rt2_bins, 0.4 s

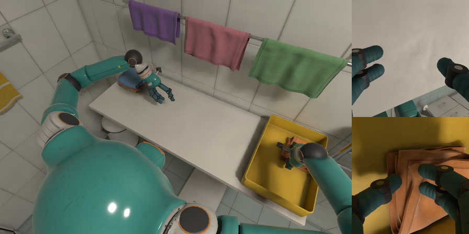R 552 -401 901, 47 5 -88, 88 7 47, 18, tips 0 -18 145, 12 17 147, -12 17 147. L 462 176 975, 14 -54 -83, 5 -83 55, 60, tips 0 39 146, 12 -38 147, -12 -38 147. Base. Camera -21 -249 1667, 48 37 -79, 58 -81 -2

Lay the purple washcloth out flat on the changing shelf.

0 125 128 146 124 150 126 192 128 124 128 128 133 128 128 132 128 128 128 128 128 128 128 133 128 128 128 128 128 128 128 128 128 128 128 128
